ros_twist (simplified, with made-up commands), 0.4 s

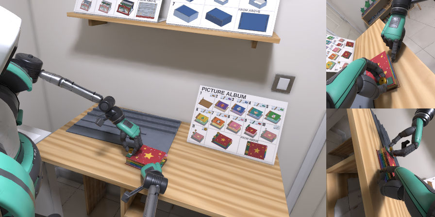R 477 123 0, 40 20 -89, 0 98 22, 0, tips 33 78 94, 29 110 121, 6 40 64, -10 37 59, -22 37 54. L 438 278 66, 3 0 -100, -75 66 -2, 14, tips 16 -33 124, 24 -63 125, 6 -62 125, -10 -41 58, -21 -40 53. Base. Camera 171 -475 679, 42 78 -45, 89 -44 8

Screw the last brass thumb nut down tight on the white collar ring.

right_twist: {linear: {x: 0.000, y: 0.000, z: 0.000}, angular: {x: 0.00, y: 0.00, z: 0.00}}
right_gripper: {position: 0.000}
right_thumb: {thumb_x: 0.000, thumb_y: 0.000, thumb_z: 0.000}
right_index: {index_x: 0.000, index_y: 0.000, index_z: 0.000}
right_middle: {middle_x: 0.000, middle_y: 0.000, middle_z: 0.000}
right_ring: {ring_x: 0.000, ring_y: 0.000, ring_z: 0.000}
right_little: {little_x: 0.000, little_y: 0.000, little_z: 0.000}
left_twist: {linear: {x: 0.004, y: 0.000, z: 0.001}, angular: {x: -0.01, y: 0.02, z: -1.44}}
left_gripper: {position: 0.000}
left_thumb: {thumb_x: -0.002, thumb_y: 0.003, thumb_z: 0.001}
left_index: {index_x: 0.000, index_y: 0.000, index_z: 0.000}
left_middle: {middle_x: 0.000, middle_y: 0.000, middle_z: 0.000}
left_ring: {ring_x: 0.000, ring_y: -0.002, ring_z: -0.004}
left_little: {little_x: -0.001, little_y: -0.002, little_z: -0.002}
cmd_vel: {linear: {x: 0.000, y: 0.000}, angular: {z: 0.000}}
